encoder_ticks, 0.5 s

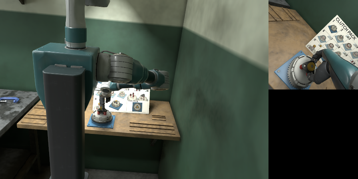R joints 64 40 -97 107 26 -60 74, 516 -51 103, 0 -2 -100, 97 23 -1, 43, tips 14 18 124, 24 75 125, 6 76 125, -10 41 62, -22 39 57. Torso joints 842. Base. Camera -720 -205 757, 92 -3 -38, 0 -100 9
2779,2501,945,3268,2348,1360,2885,43,14,18,124,24,75,125,6,76,125,-10,41,62,-22,39,57,842,0,0,2048

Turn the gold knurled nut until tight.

2979,2513,715,3170,2797,1782,2225,44,14,17,124,24,75,125,6,76,125,-10,41,65,-22,39,59,842,0,0,2048
